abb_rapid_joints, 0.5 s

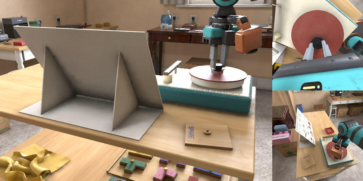R joints -1 -5 107 0 78 -126, 600 11 124, 0 0 -100, -80 -60 0, 29. Camera 604 861 341, 30 -88 -36, -95 -32 -2
MoveAbsJ [-1.3,-5.3,106.9,-0.3,78.0,-125.7], vmax, fine, tool0;
g_MoveTo 28.5;

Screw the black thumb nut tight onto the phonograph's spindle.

MoveAbsJ [-1.2,-5.3,107.2,0.1,77.6,-58.8], vmax, fine, tool0;
g_MoveTo 0.0;
